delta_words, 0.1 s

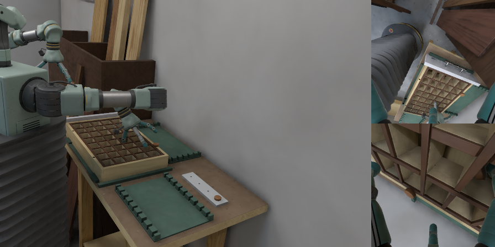R -132 649 1352, 56 82 -10, -24 28 93, 142, tips 0 -95 138, 83 48 138, -82 48 139. L -615 451 1578, 1 100 0, 0 0 100, 142, tips 0 109 127, 95 -55 129, -95 -55 129. Base. Camera 715, 4 37 93, 99 -11 0

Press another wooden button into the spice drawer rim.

R right 1 up 1 tipright 1t500500500i500500501m501500500 L right 0t500500500i501499499m499499499 B500500500
